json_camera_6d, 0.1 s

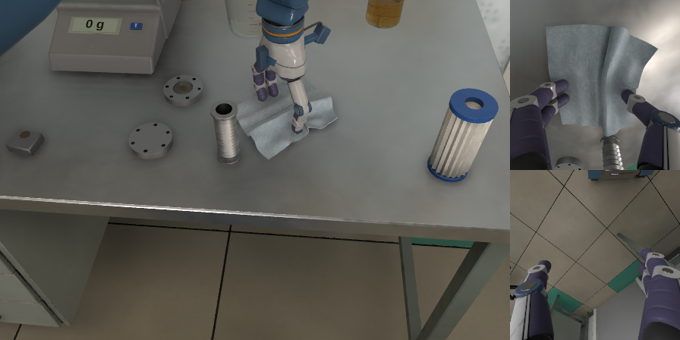R 455 211 418, 4 64 77, -63 -58 52, 126, tips 0 -75 146, 12 74 147, -12 74 147. L 45 -105 800, 4 63 78, 49 67 -56, 76, tips 0 47 145, 12 -46 147, -12 -46 147. Camera 565, -4 -64 -77
{"right": {"position": [0.455, 0.211, 0.418], "rotation": [-0.777, 0.500, -0.383, -0.629, -0.582, 0.516], "gripper": 0.126, "thumb": [0.000, -0.075, 0.146], "index": [0.012, 0.074, 0.147], "middle": [-0.012, 0.074, 0.147]}, "left": {"position": [0.045, -0.105, 0.800], "rotation": [0.873, -0.398, 0.282, 0.487, 0.668, -0.563], "gripper": 0.076, "thumb": [0.000, 0.047, 0.145], "index": [0.012, -0.046, 0.147], "middle": [-0.012, -0.046, 0.147]}}

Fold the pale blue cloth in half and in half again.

{"right": {"position": [0.456, 0.211, 0.419], "rotation": [-0.777, 0.501, -0.382, -0.629, -0.582, 0.516], "gripper": 0.126, "thumb": [0.000, -0.075, 0.146], "index": [0.012, 0.074, 0.147], "middle": [-0.012, 0.074, 0.147]}, "left": {"position": [0.047, -0.103, 0.802], "rotation": [0.856, -0.419, 0.303, 0.516, 0.654, -0.554], "gripper": 0.076, "thumb": [0.000, 0.047, 0.145], "index": [0.012, -0.046, 0.147], "middle": [-0.012, -0.046, 0.146]}}
